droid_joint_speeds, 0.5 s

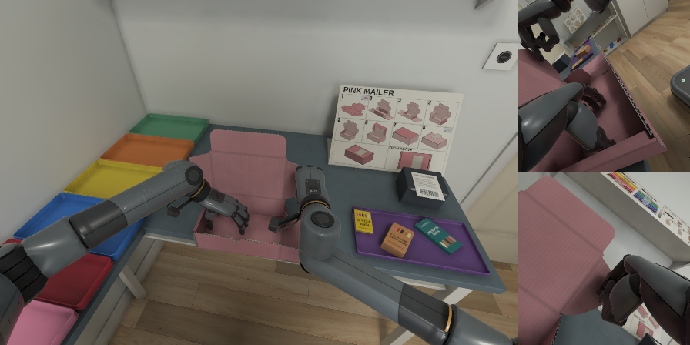R joints 32 35 -59 102 -36 -59 87, 631 -29 936, 69 5 -73, 72 5 69, 0, tips 24 44 81, 24 49 124, 6 44 75, -13 40 67. L joints 34 51 -41 93 90 -65 -56, 555 174 798, 2 -1 -100, -9 100 -2, 80, tips 17 1 123, 28 -95 125, 6 -95 125, -17 -95 121. Torso joints 639. Base. Head 9 41. Camera 129 13 1403, 75 11 -66, 15 -99 0

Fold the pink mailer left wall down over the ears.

[-0.17, 0.06, -0.05, 0.51, 0.30, -0.45, -0.29, 1.00, 0.000, 0.000, 0.000, 0.000, -0.002, 0.001, 0.000, 0.000, 0.000, 0.000, 0.000, 0.000, 0.00, 0.00, 0.00, -0.01, 0.00, 0.00, 0.00, 0.17, 0.000, 0.000, 0.000, 0.000, 0.000, 0.000, 0.000, 0.000, 0.000, 0.000, 0.000, 0.000, 0.001, 0.000, 0.000, 0.000, 0.00, 0.00]
